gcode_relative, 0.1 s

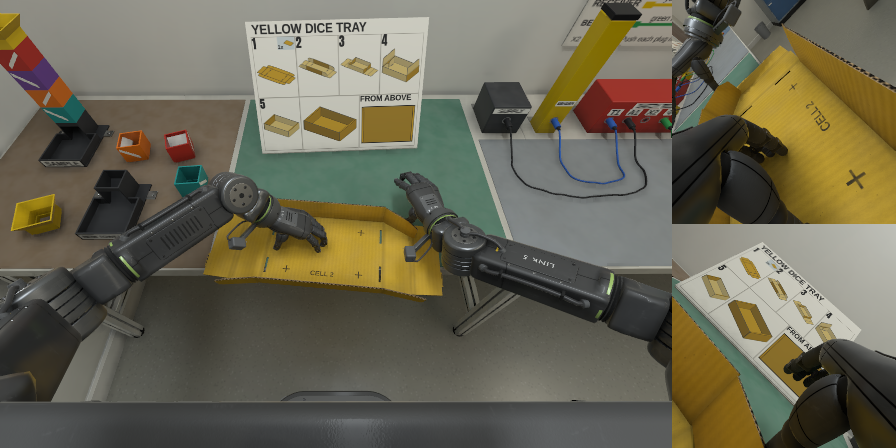R 542 -152 858, 54 16 -83, 79 24 56, 81, tips 12 -10 103, 17 88 105, 3 90 105, -10 90 102, -24 88 86. L 453 79 814, 1 -1 -100, 2 100 -1, 81, tips 13 11 103, 17 -80 106, 3 -89 105, -11 -90 102, -24 -88 86. Base. Head 0 57. Camera 121 -1 1426, 54 0 -84, 0 -100 0

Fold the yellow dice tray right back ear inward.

T1 G91 G1 X-6.7 Y7.8 Z0.1
T2 G91 G1 X0.0 Y0.0 Z0.0 A0.0 B0.0 C0.0 S80.1
